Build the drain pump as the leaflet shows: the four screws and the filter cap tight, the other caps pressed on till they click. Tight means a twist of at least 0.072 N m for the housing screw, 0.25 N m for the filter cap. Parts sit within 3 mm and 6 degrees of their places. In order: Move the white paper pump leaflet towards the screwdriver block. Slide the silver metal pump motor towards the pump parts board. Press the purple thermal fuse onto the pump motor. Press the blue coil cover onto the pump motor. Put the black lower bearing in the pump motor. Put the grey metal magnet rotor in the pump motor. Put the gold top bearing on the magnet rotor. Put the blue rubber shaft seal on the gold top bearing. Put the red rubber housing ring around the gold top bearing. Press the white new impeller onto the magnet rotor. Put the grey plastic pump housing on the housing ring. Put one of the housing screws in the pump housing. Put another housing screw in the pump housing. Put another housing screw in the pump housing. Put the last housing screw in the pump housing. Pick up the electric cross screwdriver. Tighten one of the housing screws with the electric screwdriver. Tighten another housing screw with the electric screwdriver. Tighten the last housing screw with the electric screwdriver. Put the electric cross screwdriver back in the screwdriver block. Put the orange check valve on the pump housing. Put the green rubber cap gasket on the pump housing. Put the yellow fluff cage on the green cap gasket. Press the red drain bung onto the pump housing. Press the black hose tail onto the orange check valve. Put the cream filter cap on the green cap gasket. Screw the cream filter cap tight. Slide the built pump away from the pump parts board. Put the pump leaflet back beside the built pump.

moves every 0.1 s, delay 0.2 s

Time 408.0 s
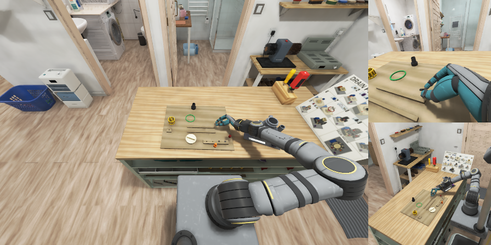C553 R549658365423564504505500600000t512530605i513549606m505537560e599591272 E500553

R530490507492514484500
R531490506492514484500
R531491506492514484500
R531491506492514484500
R531490507491514484500t501503499m500500499
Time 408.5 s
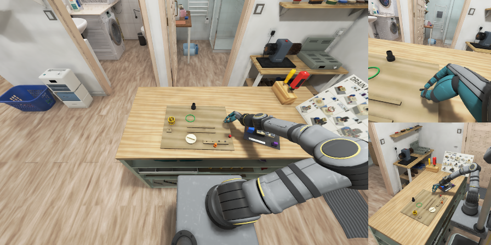C553 R563654368442581509527508596000t512530605i513549606m505537560e587570274 E500553

R531489508491514483500
R531488508492514483500
R531488508492514483500
R531489508492514484500
R532489508492514483500
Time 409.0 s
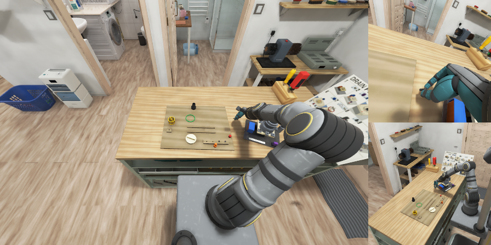C553 R578651371466594508549511586000t513531605i513549606m505537559e566557283 E500553

R533490508492514483500
R532491507491514483500
R530493507491514483500
R526495506491514483500
R522496505491514483500
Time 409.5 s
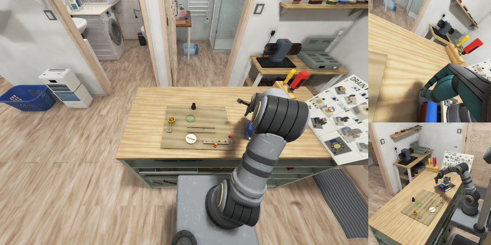C553 R592646374490599501568506573000t513531605i513549606m505537559e549556293 E500553

R519496503491514483500
R517497501492514484500
R520498498494513488500
R524499494496513493500
R525502488498514498500
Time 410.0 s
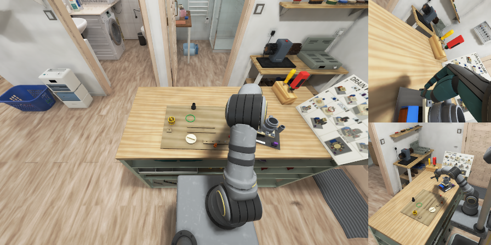C553 R602643375513599489583496556000t513531605i513549606m505537559e537563304 E500553

R522504484499515499500
R515505484500512500500
R509505487500508499500
R505506489
R504508489
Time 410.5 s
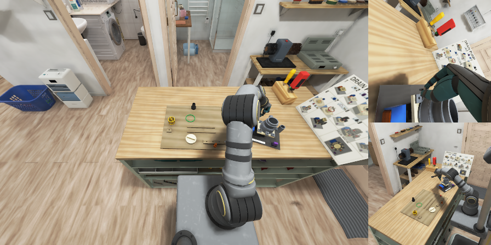C553 R611644369513598484592494539000t513531605i513549606m505537559e537568308 E500553

R504508490
R504507491
R502505494
R501502497
hold
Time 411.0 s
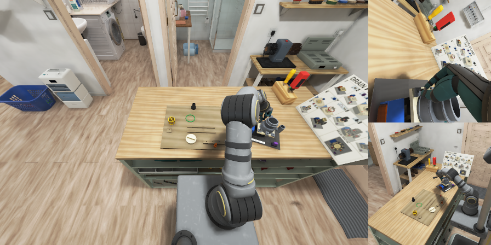C553 R613648365514598484593493537000t513531605i513549606m505537559e536568308 E500553

hold
R501501500
R501502499
R501503499
hold
R501502500
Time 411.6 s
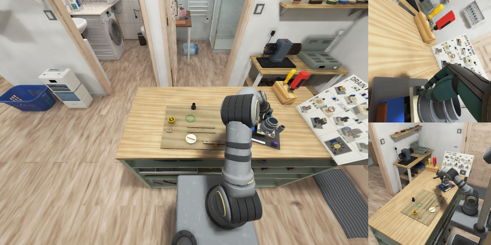C553 R613648364514598484593493537000t513531605i513549606m505537559e536568308 E500553

R501502500500501501500
hold
R501501499
hold
hold
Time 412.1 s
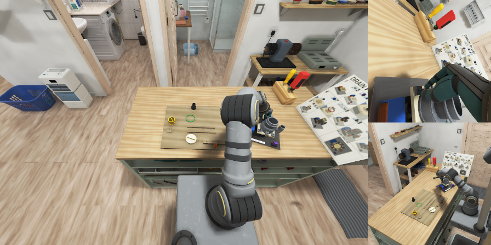C553 R613649365513598484593493536000t513531605i513549606m505537558e537568309 E500553

R502501499
R502502499
R502503499
Rt500503499
R502503499
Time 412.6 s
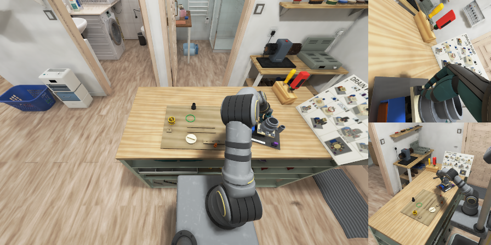C553 R613649364513598484593493536000t513531604i513549606m505537558e537568309 E500553

hold
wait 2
R502504498
R503504499500500501500
hold
hold
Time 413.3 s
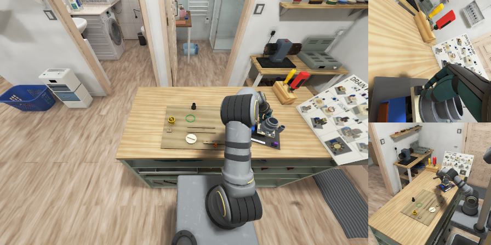C553 R613649365514598484593493536000t513531604i513549606m505536558e537568309 E500553

hold
R502504499497500500500
R502506500494500499500
R502506501491501497500
R501506502488501496500
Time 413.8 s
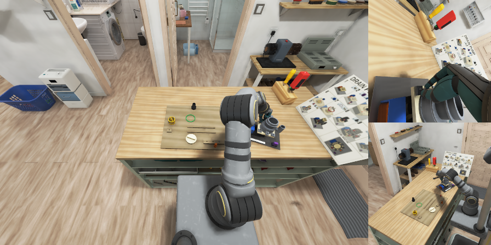C553 R613649365515597482593493537000t513531604i513549606m506536557e537569309 E500553

R501504503486500496500
R501503503486500496500
R501502502490500497500
hold
hold
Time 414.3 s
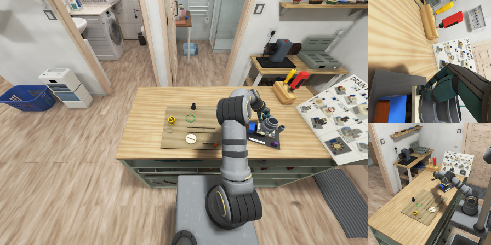C553 R613650365520592467592493538000t512531604i513548605m506537558e536574314 E500553

hold
R500501500
R499501500
R499500500
R499500500
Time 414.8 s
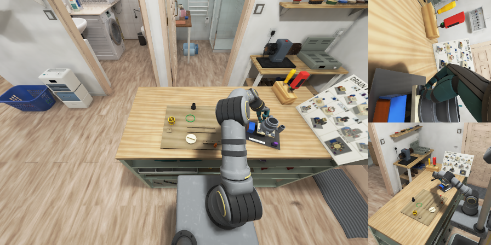C553 R613651365521590462592494538000t512531604i513549606m505537559e535576315 E500553

R499500501
Ri500499500
R499500501
hold
hold
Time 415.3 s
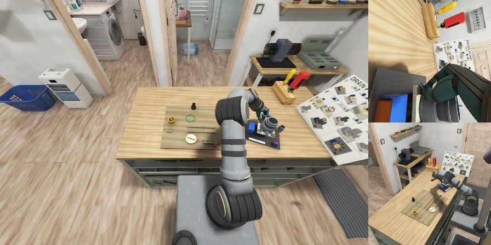C553 R612651365522590462592494538000t512534603i514546605m505537559e535576315 E500553

hold
R500498500
R500497500
R500495500
R501495500
R501496500t500502501i500497500m500500504
hold
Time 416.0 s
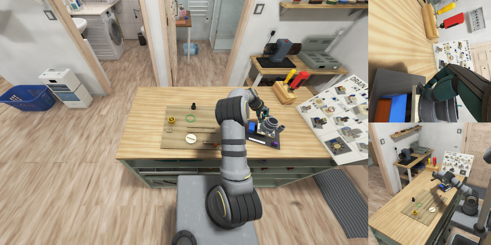C553 R612650365522590463592494538000t513534603i514546605m505537559e535575314 E500553

Rt500503501i500496500
Rt500502499m499500500
Rt501504499i501496499m500500498
Ri501495499
hold
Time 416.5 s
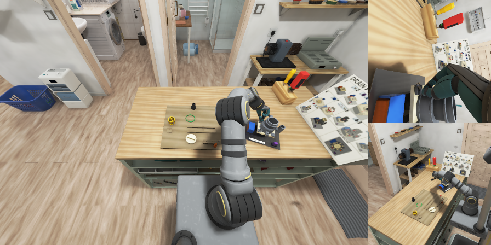C553 R612649365522590463592494538000t512535605i514544606m505537562e535575314 E500553

R500499500503499501500t500500499i500500499
R499499501507497503500t500494499i499507500m500500501
R499498502511496506500t500492499i498511500m500500502
R500498502514495508500i499510500
R500498502516494508500t500495500i499506500
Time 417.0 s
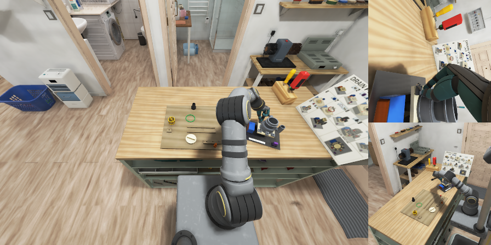C553 R612649366520592467592494539000t513531604i514546606m505537561e535574313 E500553

R500498502517493508500
R500498502517493509500
R500498503515494508500
R501498502512495507500
R501498502509497505500
